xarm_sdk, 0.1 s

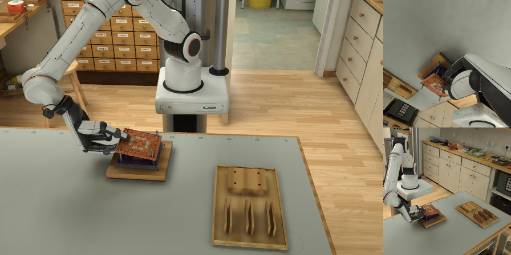R 519 -177 83, -5 98 -21, 2 -21 -98, 1, tips 22 55 176, 34 78 178, 9 77 178, -15 61 80, -31 59 73. Base. Camera 1461 37 772, -83 0 -56, 0 100 1
arm.set_servo_cartesian([519.0, -177.4, 83.4, -101.9, -0.4, 3.1])
arm.set_gripper_position(9)
arm.move_thumb(22.0, 54.8, 176.3)
arm.move_index(34.4, 77.9, 177.9)
arm.move_middle(9.3, 77.1, 177.8)
arm.move_ring(-14.6, 61.3, 79.6)
arm.move_little(-31.2, 59.0, 72.6)
base.move(0.0, 0.0, 0.0)

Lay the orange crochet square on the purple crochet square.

arm.set_servo_cartesian([519.6, -176.1, 81.5, -102.8, -0.4, 2.7])
arm.set_gripper_position(0)
arm.move_thumb(23.7, 72.7, 170.0)
arm.move_index(32.3, 69.0, 174.8)
arm.move_middle(8.2, 67.0, 172.8)
arm.move_ring(-14.9, 61.3, 79.3)
arm.move_little(-30.8, 59.0, 72.7)
base.move(-0.1, -0.1, 0.0)
